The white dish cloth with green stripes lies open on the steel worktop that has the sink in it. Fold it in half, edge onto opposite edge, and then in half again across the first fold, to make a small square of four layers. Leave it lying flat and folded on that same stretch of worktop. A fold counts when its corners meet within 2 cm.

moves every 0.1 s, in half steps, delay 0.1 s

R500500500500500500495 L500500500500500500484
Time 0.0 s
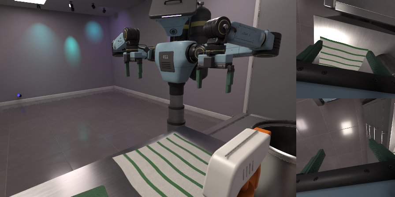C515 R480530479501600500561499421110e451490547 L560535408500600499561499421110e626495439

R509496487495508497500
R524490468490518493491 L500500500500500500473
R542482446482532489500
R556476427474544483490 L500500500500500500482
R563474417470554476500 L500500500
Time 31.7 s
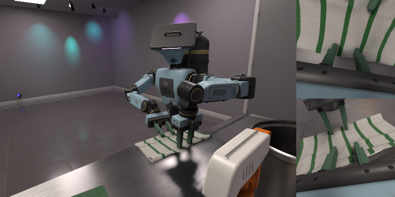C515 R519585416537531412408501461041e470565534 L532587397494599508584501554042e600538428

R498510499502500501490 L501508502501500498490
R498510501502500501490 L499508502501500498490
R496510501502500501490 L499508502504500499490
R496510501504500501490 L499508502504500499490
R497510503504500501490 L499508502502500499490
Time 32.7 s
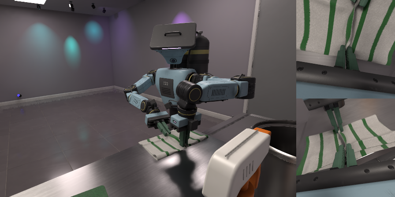C515 R519585417537531413408501461006e469566534 L531587398495599509584500554005e599538428

R494508502502502501500 L501506502
R496504501 L501500502502500499495
R499486502 L502484501
R503466503504500501500 L504464501503500497500
R508438506506500498490 L509436503503500497500
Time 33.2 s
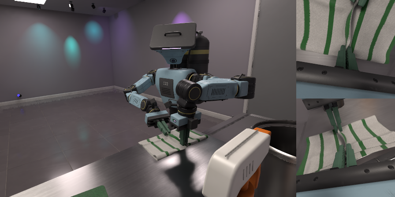C515 R519583418537532413408501462006e469566534 L531585398495599510584499554003e599538428

R512420507505500496500 L512420507503500495500
R517416508505500496500 L517418508503500495500
R522422510505500494500 L519422509504500493500
R532424516505502494500e502456493 L531424514504502493500
R541430519505502494500e505458494 L539428520504502493500
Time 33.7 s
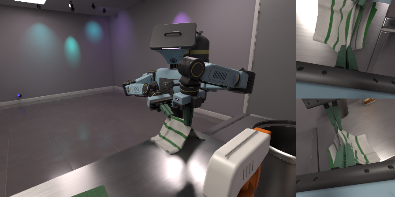C515 R523563420538535414408506462003e468555533 L536564400500599513584493553003e598532428

R549434523504502493500 L546432522505502494500e523462514
R551442525504502493500 L549442523504502493500e531442522
R558454529504502493500 L558454527504502493500e544442529
R567470530504502493500 L565468531504502493500e551454531
R560486526504502493500 L560482526505502494500e548470528
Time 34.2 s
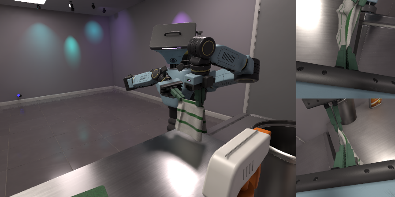C515 R537547427538536415408514464003e470546531 L549549407506599516585487551003e605521433

R545490520503502495500 L545492520505502494500e535480521
R522496512 L524498510e518490511
hold
L500500500
hold
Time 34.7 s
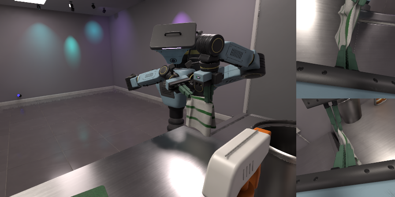C515 R546545431538536415408517465003e474545529 L557547411509598518585483550003e613517438

R500500500
hold
hold
hold
hold
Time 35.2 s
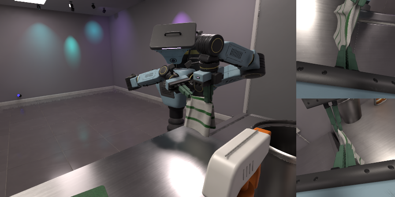C515 R546545431538536415408517465003e474545529 L557547411509598518585483550003e613517438

hold
hold
hold
hold
hold
